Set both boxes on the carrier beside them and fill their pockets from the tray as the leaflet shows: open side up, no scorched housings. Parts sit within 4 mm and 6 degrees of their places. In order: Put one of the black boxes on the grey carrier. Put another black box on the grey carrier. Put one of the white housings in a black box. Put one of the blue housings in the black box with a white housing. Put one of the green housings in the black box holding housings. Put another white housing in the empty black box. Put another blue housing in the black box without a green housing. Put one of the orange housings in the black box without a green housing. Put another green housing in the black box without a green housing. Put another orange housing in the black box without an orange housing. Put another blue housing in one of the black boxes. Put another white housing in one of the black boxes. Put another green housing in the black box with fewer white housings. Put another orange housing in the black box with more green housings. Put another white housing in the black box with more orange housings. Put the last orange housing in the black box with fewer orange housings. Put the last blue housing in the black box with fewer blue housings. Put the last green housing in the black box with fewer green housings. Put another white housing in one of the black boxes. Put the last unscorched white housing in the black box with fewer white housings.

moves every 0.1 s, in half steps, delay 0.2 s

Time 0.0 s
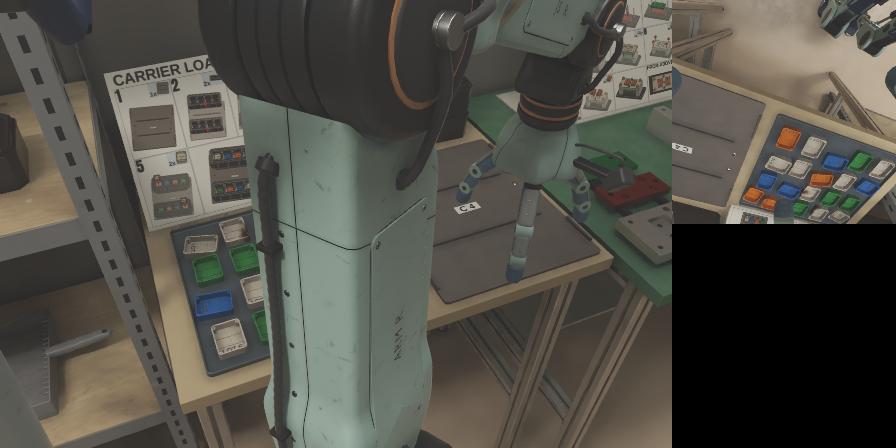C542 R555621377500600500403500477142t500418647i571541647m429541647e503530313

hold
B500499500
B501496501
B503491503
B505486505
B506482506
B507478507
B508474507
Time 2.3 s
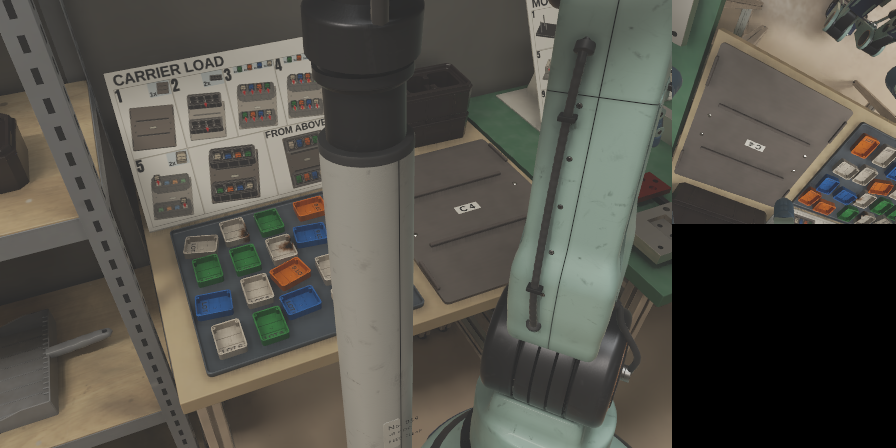C542 R595621415500600500406500465142t500418647i571541647m429541647e551530346

B505484505
B504488504
B502492502
hold
hold
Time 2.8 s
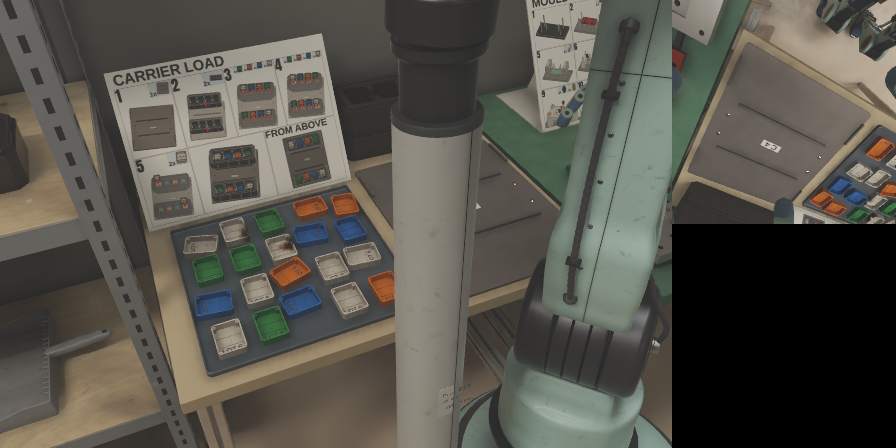C542 R602621423500600500407500463142t500418647i571541647m429541647e559530353

hold
hold
hold
hold
hold
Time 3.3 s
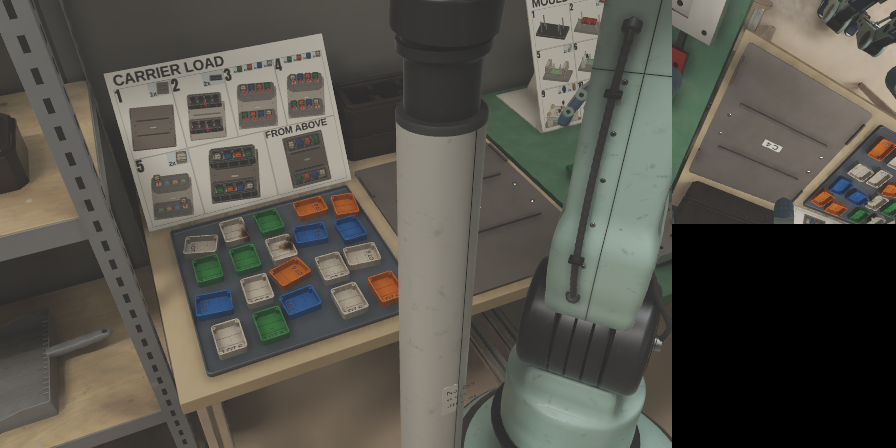C542 R602621423500600500407500463142t500418647i571541647m429541647e560530353

hold
R492502514t500511500i491495500m509495500
R480506533500504500500t500512500i490494500m510494500
R459510560499514501500t500511500i490495500m509495500
R441514582499526504500t500507499i491495499m509495499
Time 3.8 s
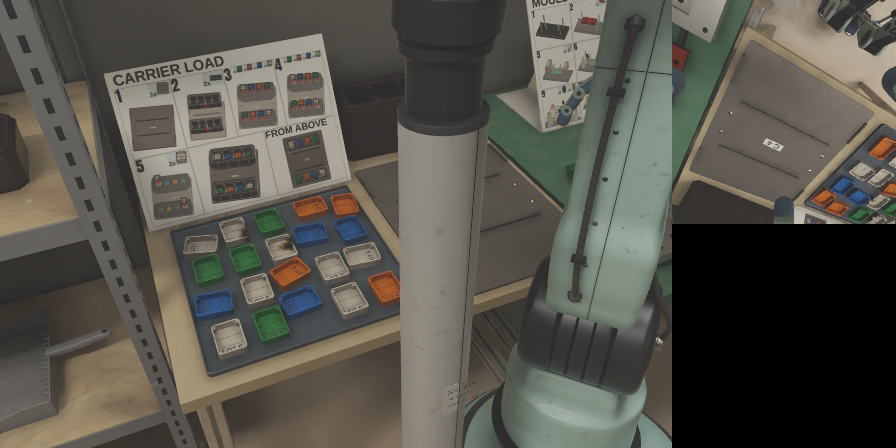C542 R601621426500600500407500463136t500424647i566538647m434538647e560530354

R433520596500540508500t500506500i491495500m509495500
R432522603502552510500t500505500i491494500m509495500
R432520603502558510500t500506500i490494500m510494500
R429518603502560510500t500507500i490494500m510494500
R427520605503560511500t500508500i490495500m510494500
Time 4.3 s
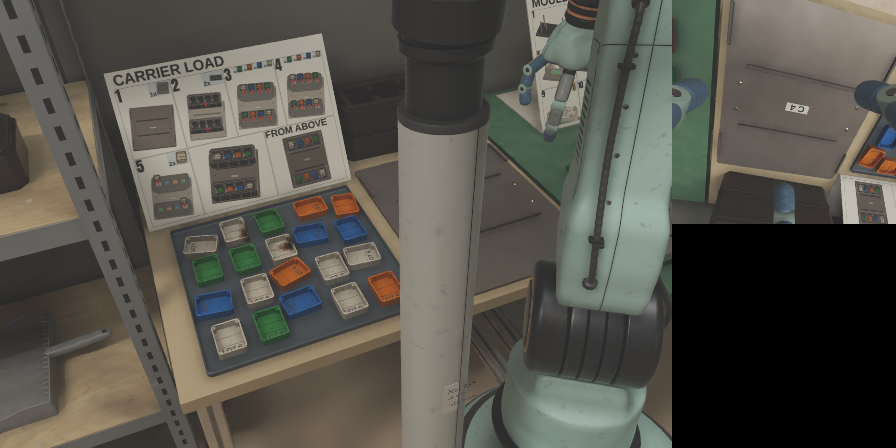C542 R587625446496600499400496491109t500435647i553531647m447531647e565533369

R427520605505560513500t500508500i490494500m510494500
R430520602506558511500t500508500i490494500m510494500
R430518602507558510500t500508500i490494500m510494500
R429518603509560508500t500508500i495498500m505497500
R430518605509560508500t500511500i495497500m505497500
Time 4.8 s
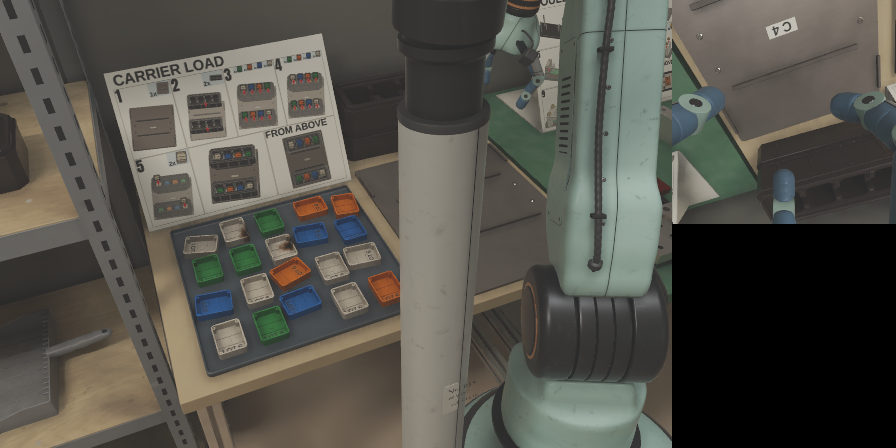C542 R566631477488599506414486549076t500448647i537521647m463521647e564542389

R432516606509558508500t500512500i496498500m504498500
R434518606510558507500t500501499i498498499m503499499
R434526600510554507500t500508498i487492496m513493496
R438536590510544504500t500505500i499500500m501500500
R454546575509530503500t500509499i491495498m509495498
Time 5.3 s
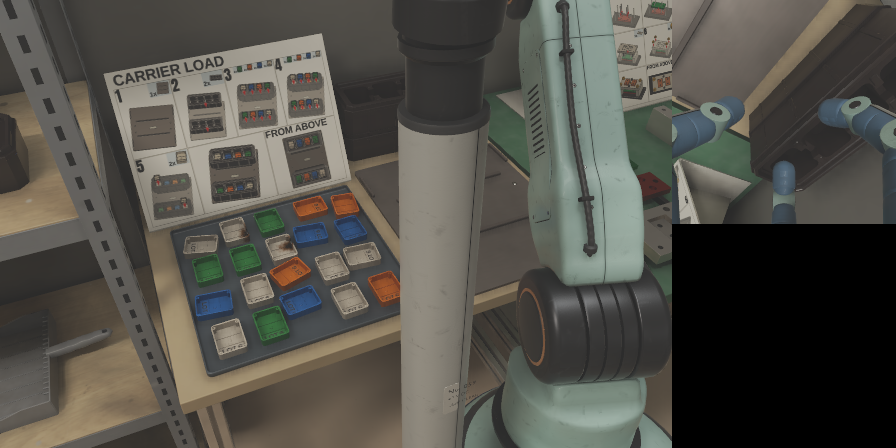C542 R547636506489598519452478585058t500459646i530517646m470518646e559556407

R470552557504516501500t500501501i505503502m495503502
R484542537
R493528521
R497514509
hold
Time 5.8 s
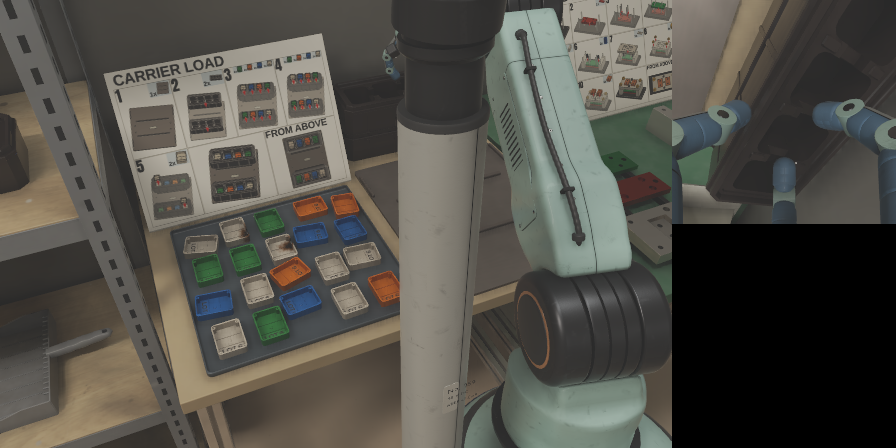C542 R538647521492597524469475592051t500465646i528516647m472517647e553573420

R500500500501500501500
hold
hold
R501514499
R501530499
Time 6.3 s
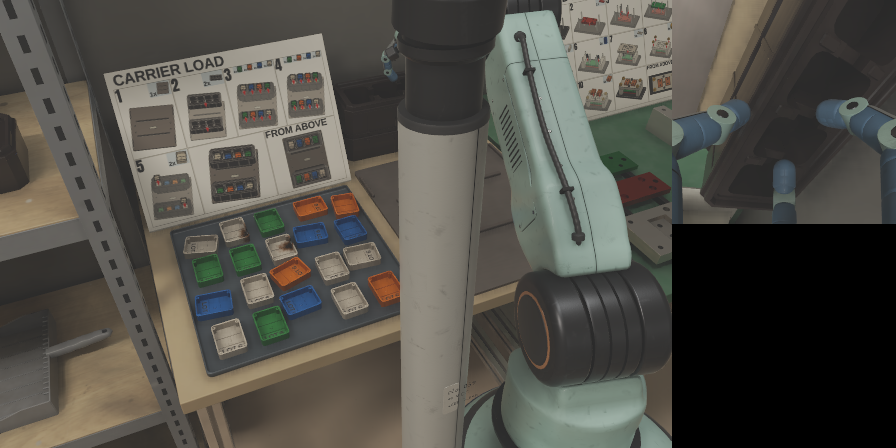C542 R538648522492597525469474592053t500465647i529517647m471517647e553575421

R500542500
R500544500
R500536500
R501524501
hold
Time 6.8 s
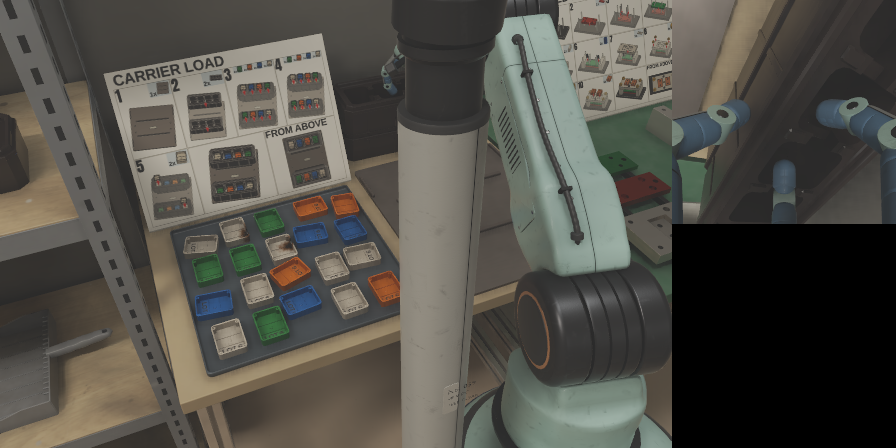C542 R538657522492597524469474592053t500465647i529517647m471517647e553576422

hold
R500500500
hold
Rt500505500i495497500m505497500
hold
Rt500505500i495497500
Rt500505500i495497500m505497500
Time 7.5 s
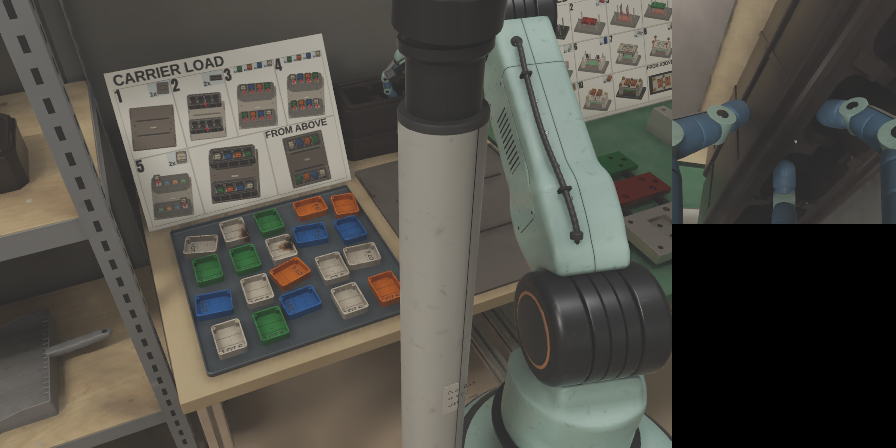C542 R538659522492597525469474591052t500466647i529517647m471517647e553577423

Rt500505500i495497500m505497500
Rt500501500i495497500m505497500
R500500500t500499500i495497500m505497500
Ri495497500m505497500
Ri494496499m505497499
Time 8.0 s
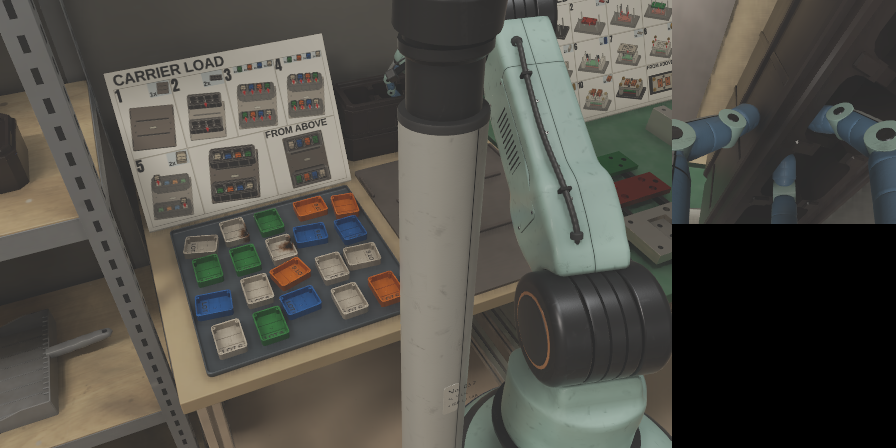C542 R538659522492597525469474591036t500472647i521512647m479513647e553577423

Ri494496499m506496499
Ri494496499m506496499
Ri494496499
Ri494496499m505496499
Ri496497499m505496499
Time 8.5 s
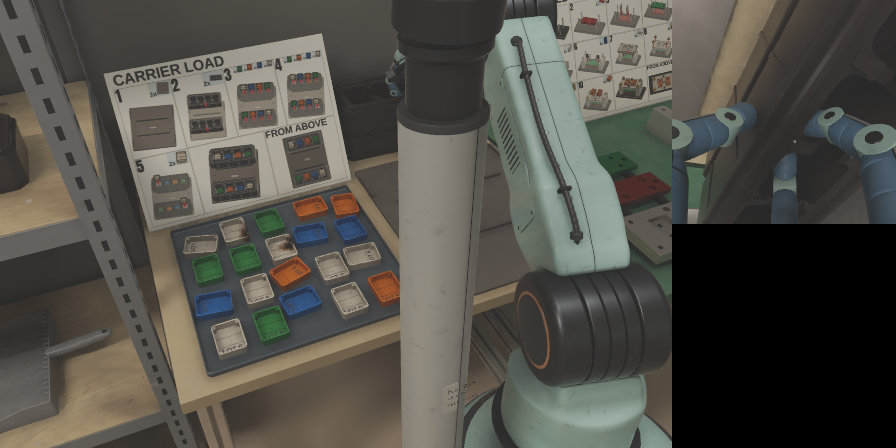C542 R538659522492597525469474591029t500470647i516510647m484510647e553577423

Ri499498499
Rm506496499
Rm506495499
Rm506495499
Rt500507498i491494496m508493495
Rt500520492i477486485m522485483
Rt500530485i465480471m533479469
Rt500533482i463478466m536477464
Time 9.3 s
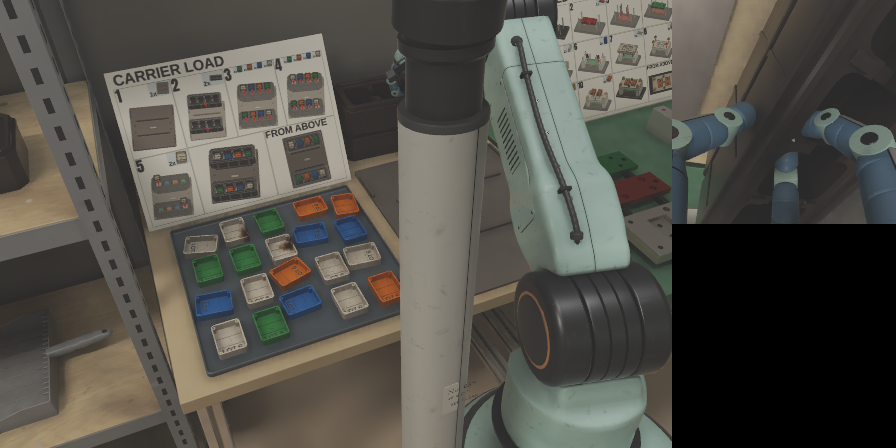C542 R538659522492597525469474592024t500470647i514508647m490508648e553577423

R500498500t500532483i464479467m535478465
R500490500i464479468m535478466
R499478499t500531484
R503462489m535477466
R509454476
R523460447
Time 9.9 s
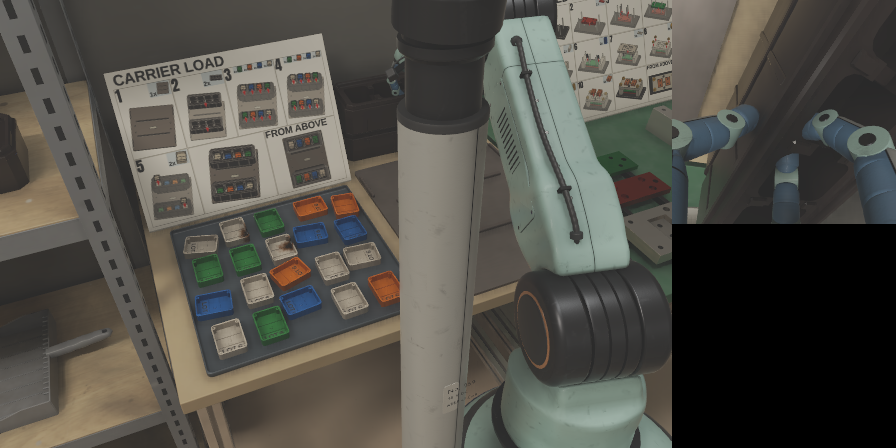C542 R538658522492597524469475592021t500472646i513508647m491508647e553577422

R532480423
R538492409501498499500
R539498407
R539500407
R539502410
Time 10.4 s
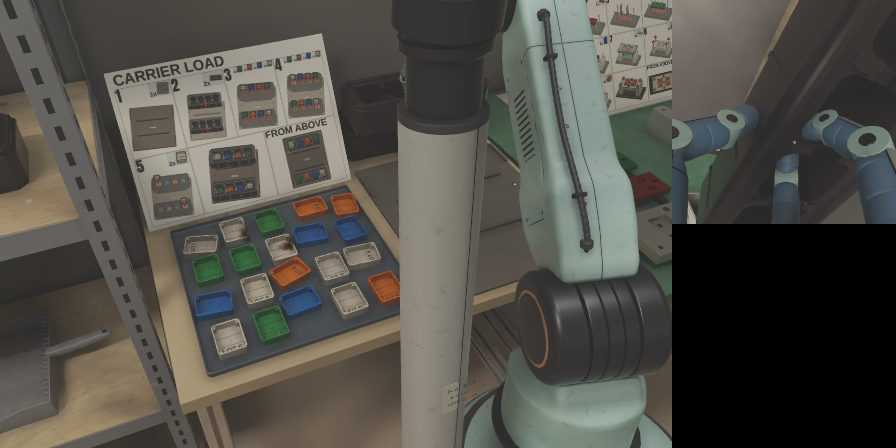C542 R543651509492597525469474591021t500472646i512508647m491508647e556559410

R538502409499498501500
R538502409
R538502409
R538504409
R539510407500498500500
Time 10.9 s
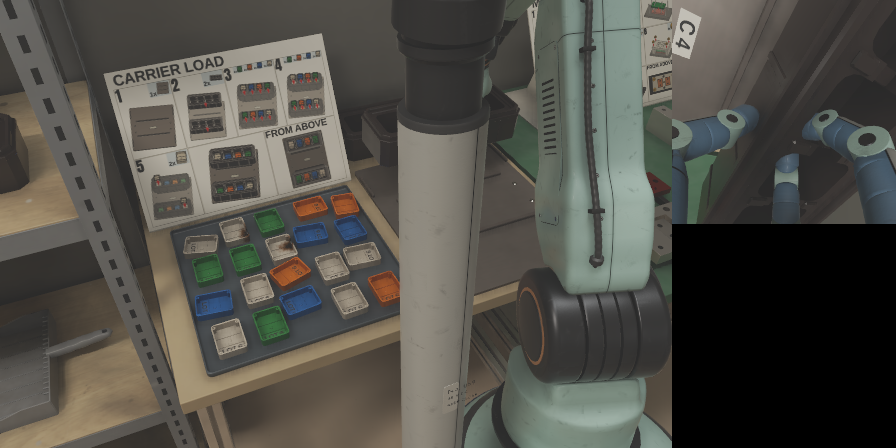C542 R555652481491596525467474591021t500472646i512508647m491508647e560545393

R539514407
R536514410
R539514410499498499500
R539516410
R539518410
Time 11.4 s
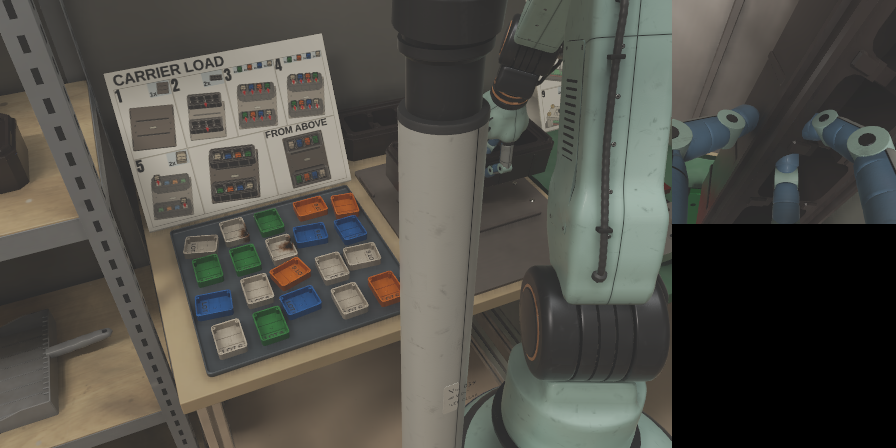C542 R565656457491596525467473590021t500472646i512508647m491508647e562536377

R536516413
R536518416500498500500
R532528426
R526536441
R518542464
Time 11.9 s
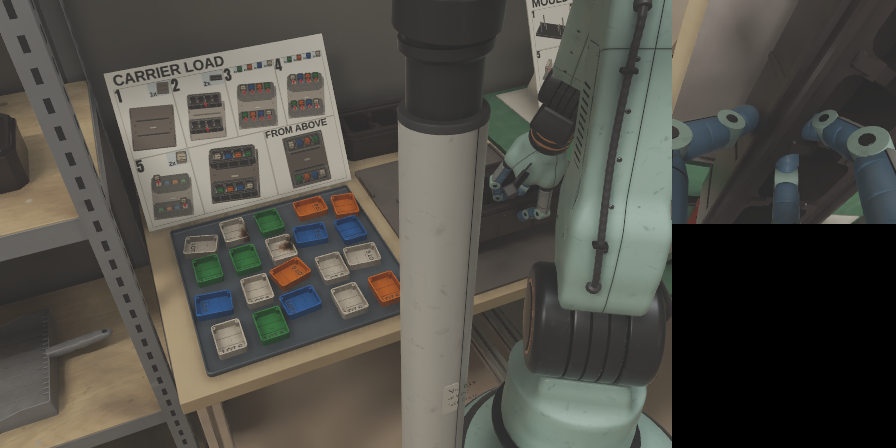C542 R575661433491596525465473590021t500472646i512508647m491508647e563533366

R509542481
R503532494
R500520497
R499508499
hold
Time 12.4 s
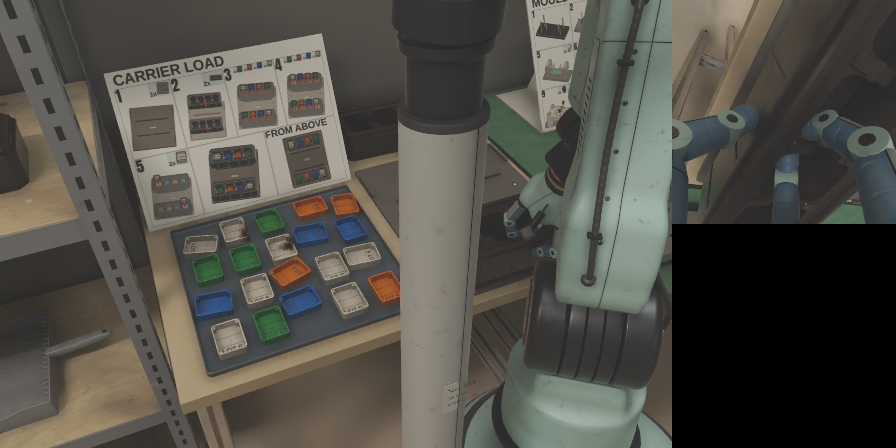C542 R579671424491597524465474590021t500472646i512508647m491508647e566534372

Rm535476465
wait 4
R499496501501500501500
hold
R500496500
hold
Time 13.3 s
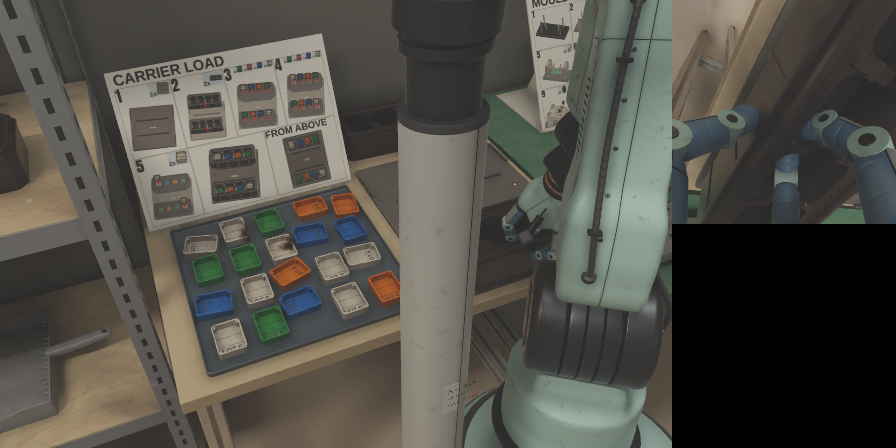C542 R579673424491597524465474590020t500472646i512508646m491508647e567535373

hold
R499500499
R497504497
R499506499
R501504499
R501502499
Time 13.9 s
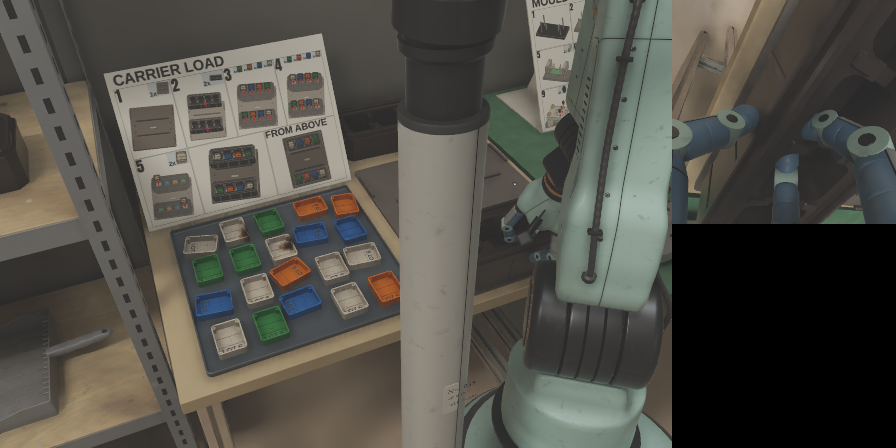C542 R579673424491597524465474590020t500472646i512508646m491508647e567535374

hold
hold
R500498500
hold
hold
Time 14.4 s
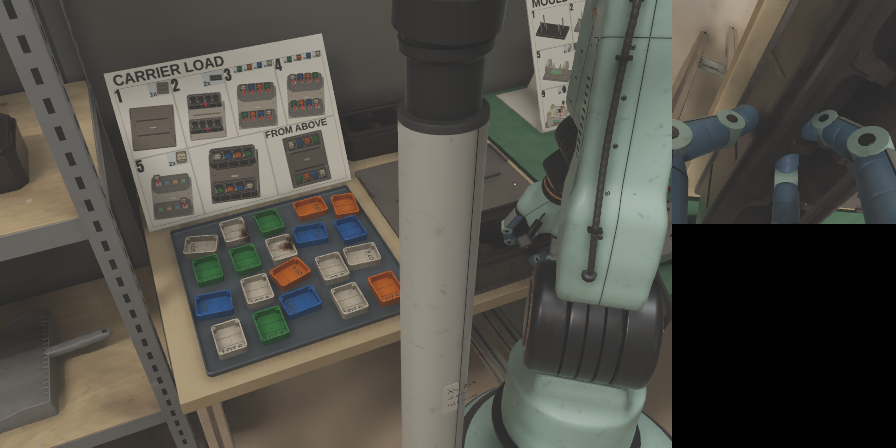C542 R579675424491597524465474590020t500472646i512508646m491508647e567536375

R500500500500500500500t500523490i472482478m528480476
Rt500508497i489493494m511492493
Rt500499500i501500500m499500500
Rt500497500i503502500m497501500
Rt500496500i504502500m496502500
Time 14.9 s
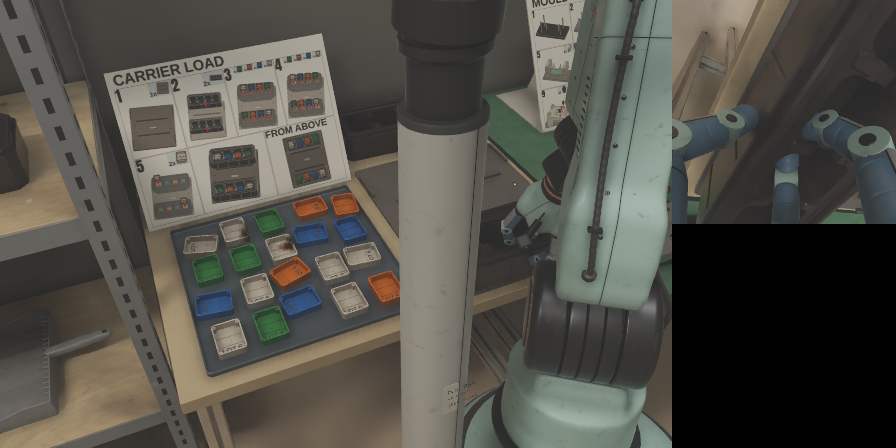C542 R579675424491597524465474590022t500471646i513508647m490508647e567536375

Rt500483500i521511499m476512498
Rt500483500i523512498m473513497
Rt500491500i516508499m480510498
Rt500502501i505503500m493503500
Rt500508501i499499501m501499501
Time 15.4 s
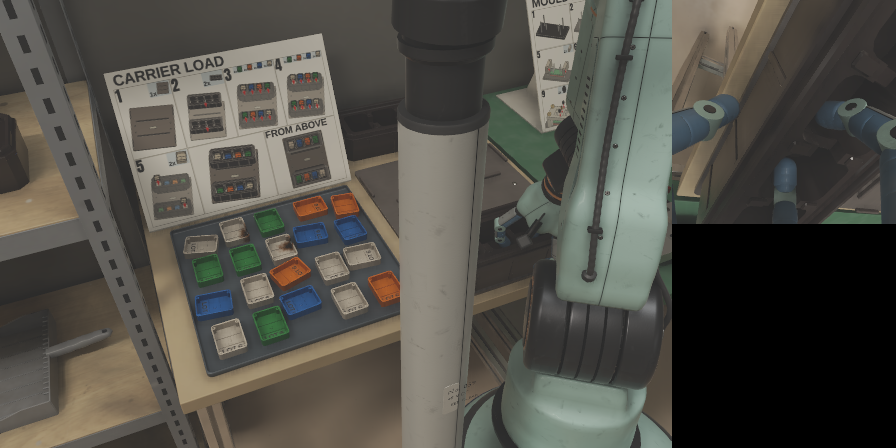C542 R579675424491597524465474590063t500455646i532518646m469519646e567536375

hold
hold
R500496500
R500482500
R499462501
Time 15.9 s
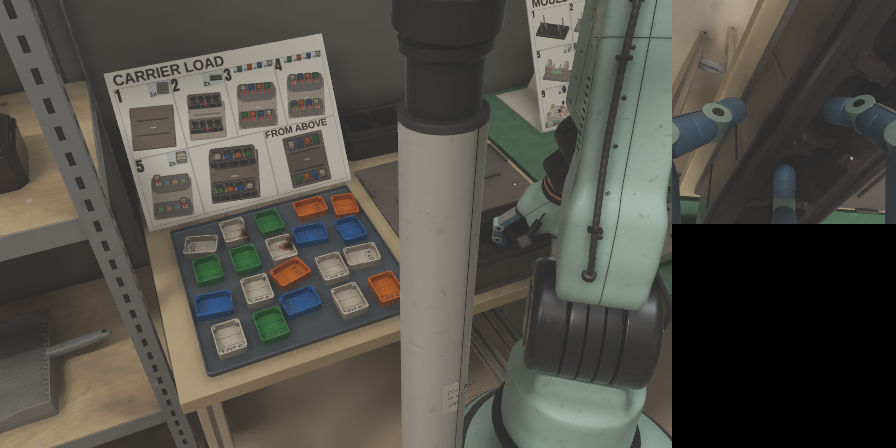C542 R579675424491597524465474590060t500462647i533519647m467519646e567536375

R495432509
R491412521
R476432557
R460466594
R450492619499502501500
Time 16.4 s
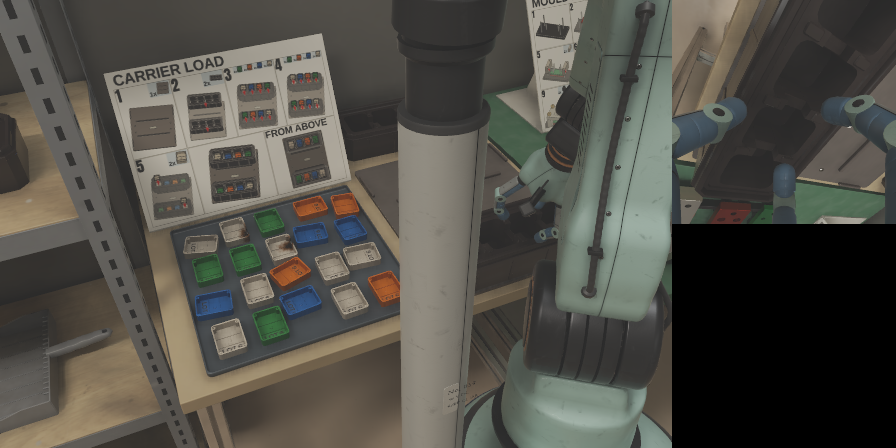C542 R577659427491596525465474590060t500462647i533519647m467519646e563532362

R449500623
R449502623501502501500
R449500620
R449498617501502501500
R447498619
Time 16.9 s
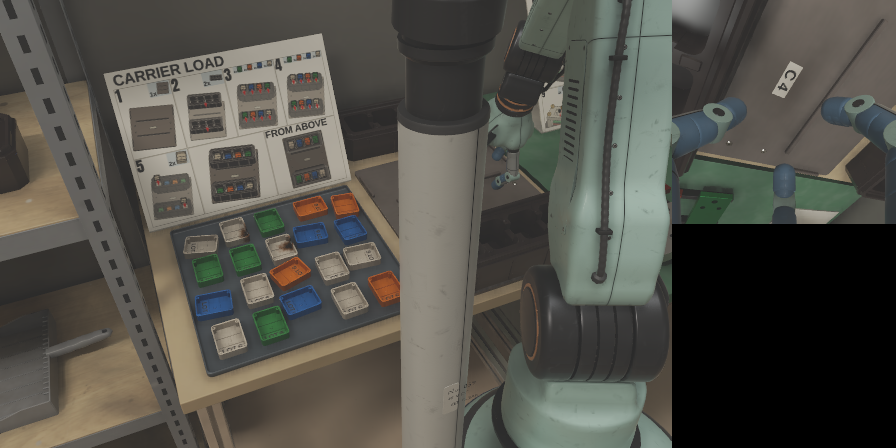C542 R564657458492597524466475591060t500462647i533519647m467519646e562537377

R447498619501502501500
R447500619
R447502619503502500500
R449504620504502501500
R449508617503502503500
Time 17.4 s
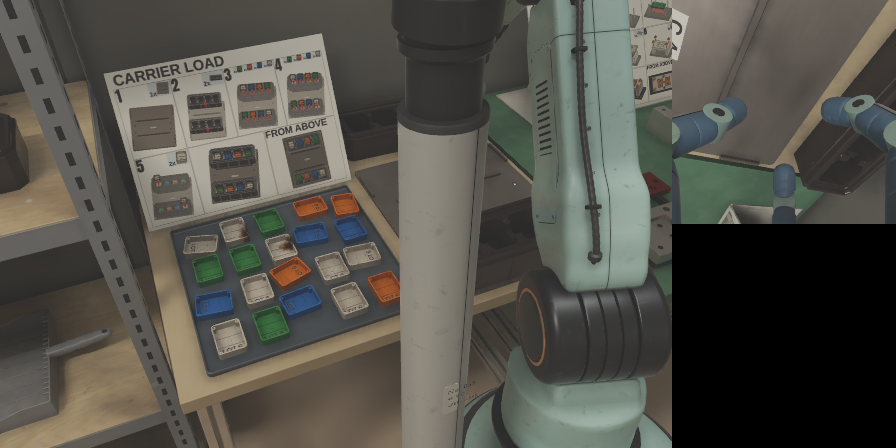C542 R551656490492597523467475591060t500462647i533519647m467519646e559549398

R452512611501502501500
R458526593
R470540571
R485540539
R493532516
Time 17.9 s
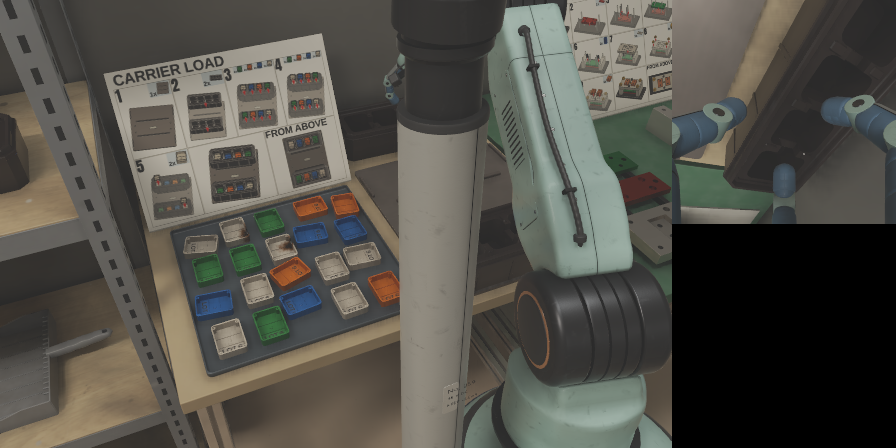C542 R540658516493597524469475592060t500462647i533519647m467519646e553571419

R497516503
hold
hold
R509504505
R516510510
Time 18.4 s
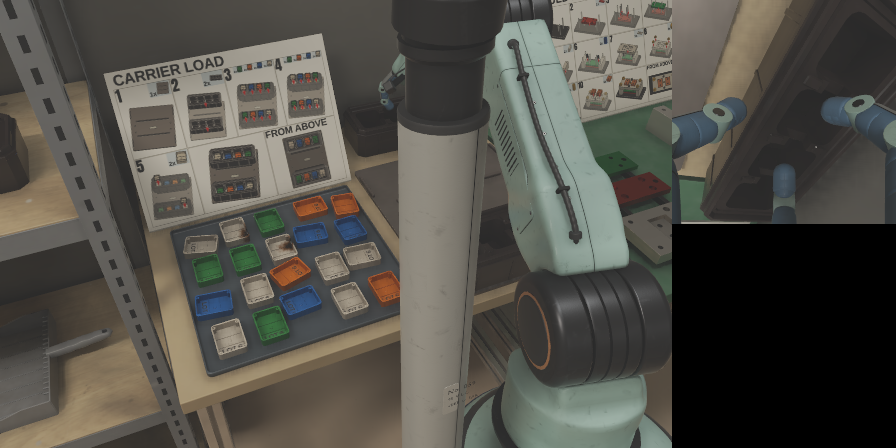C542 R537665521492597524469474592060t500462647i533519647m467519646e552579423

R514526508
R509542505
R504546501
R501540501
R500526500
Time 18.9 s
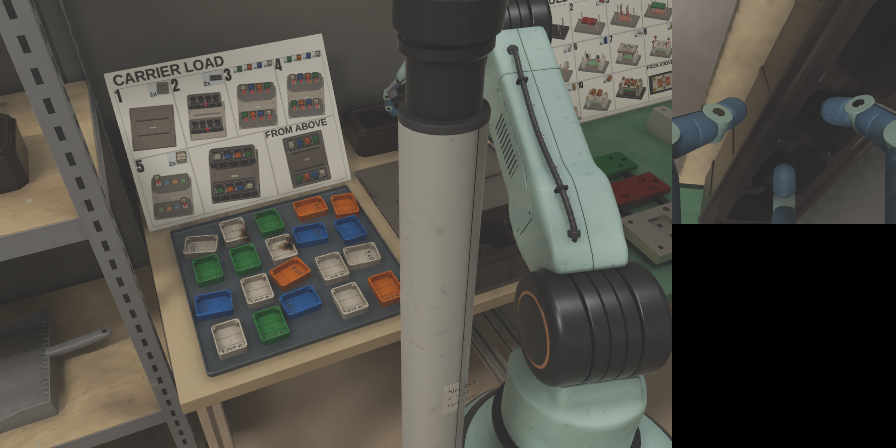C542 R540671523492597524469474592060t500462647i533519647m467519646e553582425

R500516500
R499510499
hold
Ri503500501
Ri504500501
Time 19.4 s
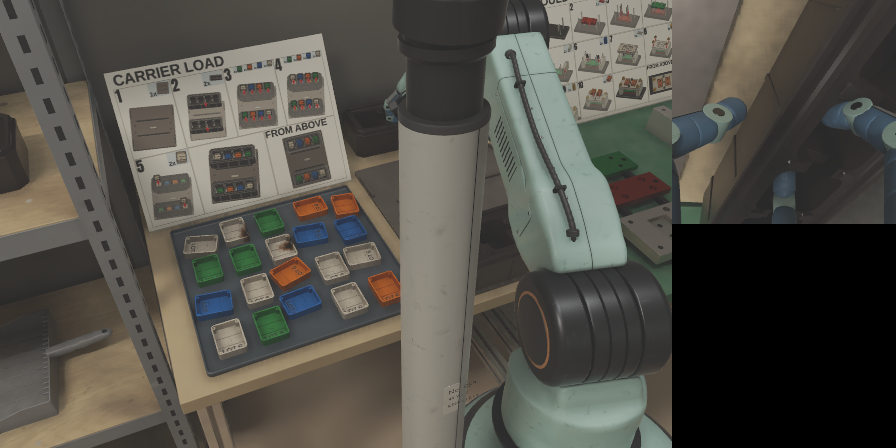C542 R540676523492597525469474592059t500462647i530519646m467519646e553585427

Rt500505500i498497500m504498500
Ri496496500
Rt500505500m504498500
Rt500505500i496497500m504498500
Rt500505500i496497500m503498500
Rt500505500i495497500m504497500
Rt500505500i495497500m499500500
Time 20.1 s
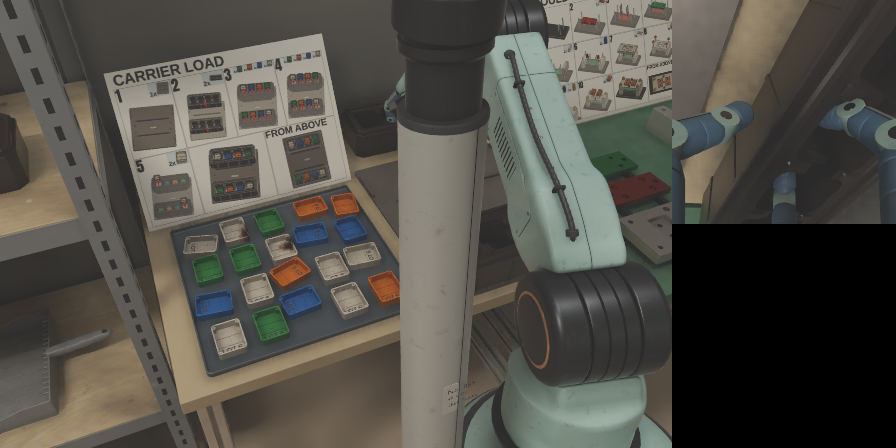C542 R540677523492597525469474591049t500468647i527516647m471517646e553585427

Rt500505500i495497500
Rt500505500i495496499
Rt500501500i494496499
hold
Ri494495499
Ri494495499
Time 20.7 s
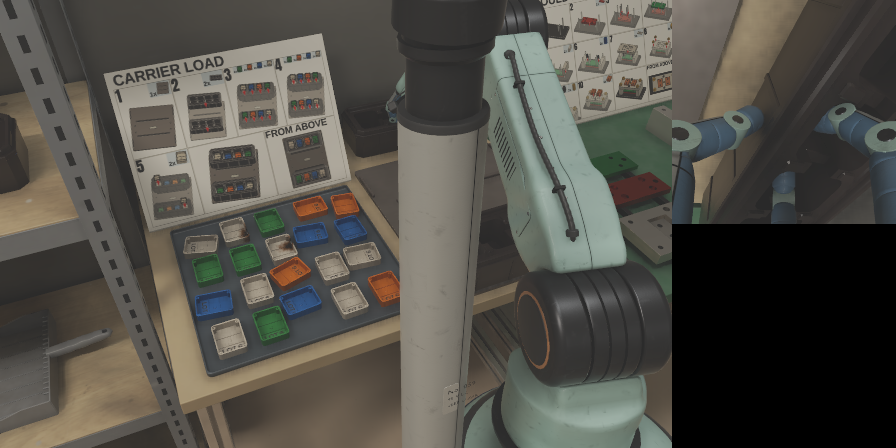C542 R540677523492597525469474592041t500475647i522514648m471517647e553585427

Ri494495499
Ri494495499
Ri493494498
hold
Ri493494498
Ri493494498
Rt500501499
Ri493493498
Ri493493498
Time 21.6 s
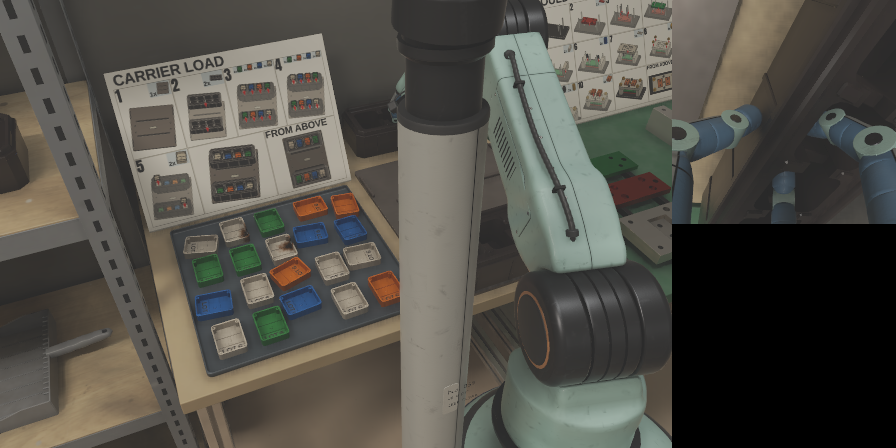C542 R540677523492597525469474592037t500474647i515512648m471517647e553585427

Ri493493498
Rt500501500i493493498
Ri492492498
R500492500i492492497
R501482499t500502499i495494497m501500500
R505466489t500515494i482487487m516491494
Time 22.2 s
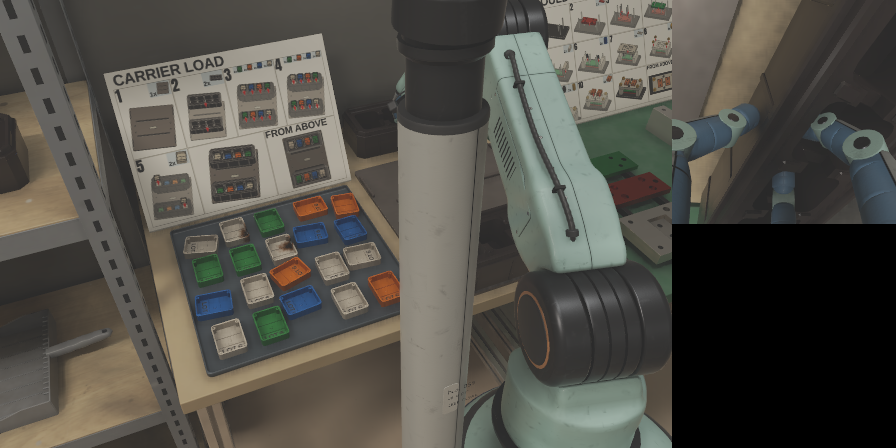C542 R540676523492597525469474592036t500472647i511510650m470517647e553585427

R511454474t500528487i471480476m530483485
R521464446501498501500t500536480i465475464m537479476
R531482422501496501500i468474466m533480478
R533490407500496500500i475474471m529480481
R533492407499496499500t500534481m528480481
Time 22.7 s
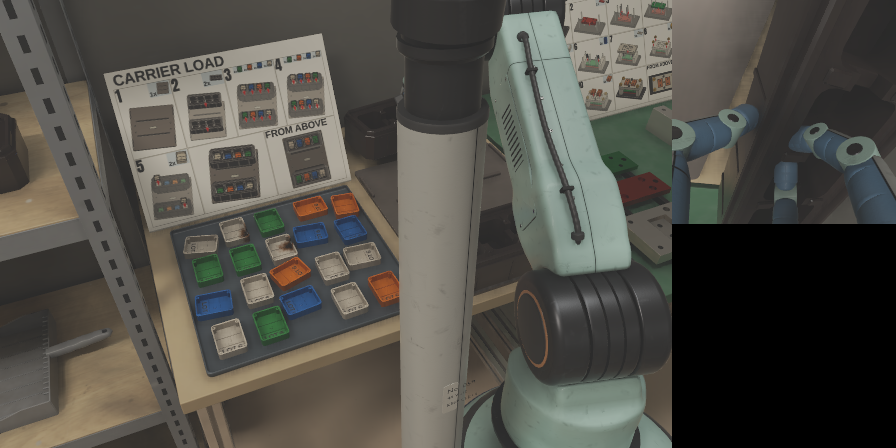C542 R543669515491596525468474591026t500472647i501509645m478514644e555575422

R532496412500496500500t500533482i476473472
R531502422500496500500
R526508439i477472472m528479481
R517514456
R511516474
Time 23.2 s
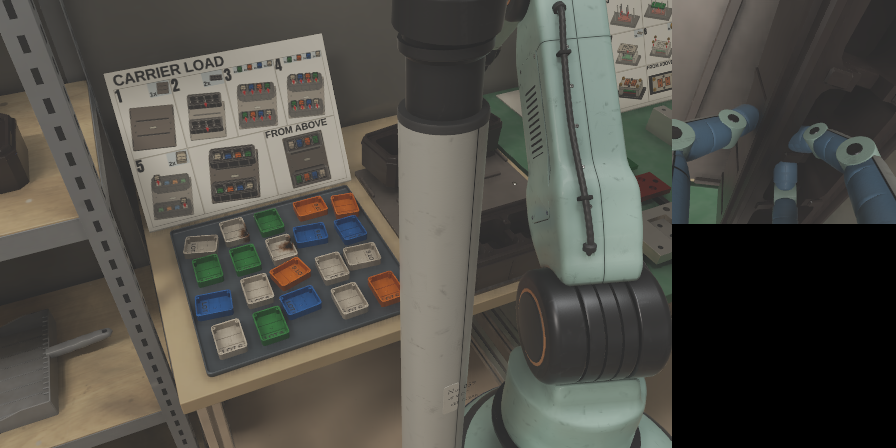C542 R552669491491596525465474590026t500472647i501509645m478514644e558557408

R504514490i478472473m526479482
R500508497
Rt500535481i478471473
hold
Ri479471474m525479483
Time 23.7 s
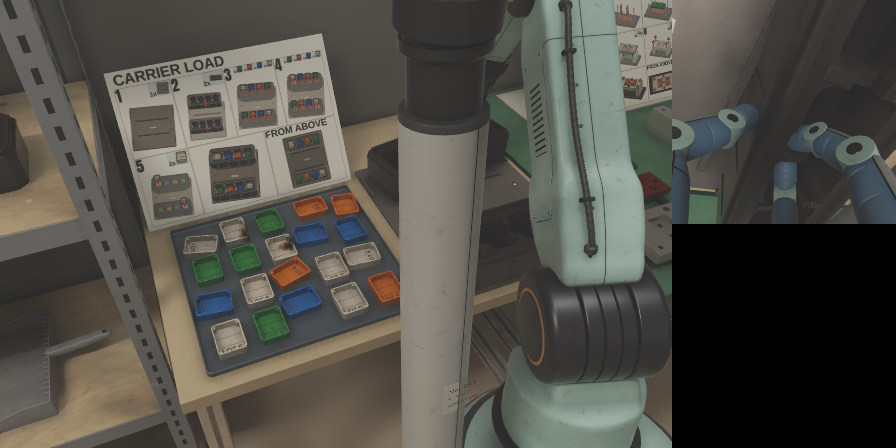C542 R554672487491597524465474590025t500472647i502508645m479513644e559555406

hold
R500498500i480470474m524479483
R500494500
R497490500500502500500t500535480i481470475
R496488502501506501500
R493492499501510501500i482470476m523479484
R491496497501514501500
R490498496503516500500
